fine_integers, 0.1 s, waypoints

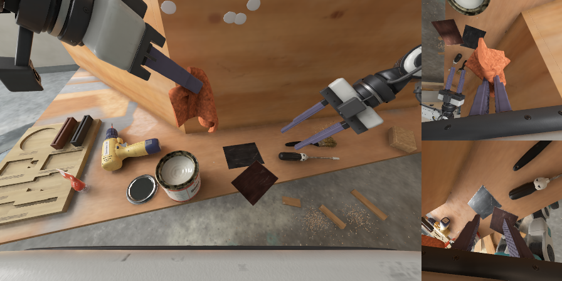R 417 -246 1039, -2 58 -82, -68 -60 -41, 52. L 406 37 1218, 48 -53 -70, 74 67 0, 10. Base. Head 0 51. Camera 146 0 1365, 62 0 -78, 0 -100 0
41725,-24580,103937,-23812,9316,3222,5213,40608,3712,121839,9663,21837,-4075,1043,0,0,0,1,8983

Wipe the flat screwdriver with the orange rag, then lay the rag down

42725,-28580,101937,-22966,15453,3028,5213,40608,3712,121839,9602,21867,-4070,552,-7,0,1,2,8867
